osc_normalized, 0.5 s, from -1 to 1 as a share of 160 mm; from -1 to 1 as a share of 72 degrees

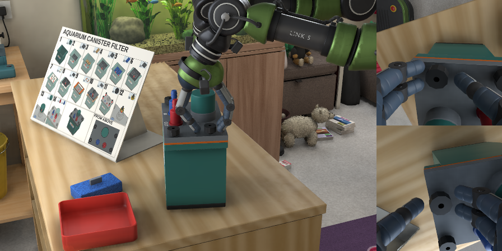R 634 -104 210, 5 13 -99, -2 99 13, 34, tips 0 -26 145, 12 25 146, -12 25 147. L 628 72 209, -13 -5 -99, 99 -3 -13, 33, tips 0 26 145, 12 -25 147, -12 -24 147. Base. Camera 666 1128 672, 0 -92 -40, -100 0 -2

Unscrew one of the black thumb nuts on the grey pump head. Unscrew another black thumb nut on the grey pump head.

[0.001, 0.003, 0.002, -0.001, 0.003, 0.000, 0.53, 0.000, 0.025, 0.000, 0.000, -0.029, -0.004, 0.000, -0.022, 0.004, -0.007, -0.006, 0.004, 0.000, 0.000, 0.006, 0.53, 0.000, -0.022, 0.002, 0.000, 0.032, -0.002, 0.000, 0.022, 0.004, 0.000, 0.000, 0.000]
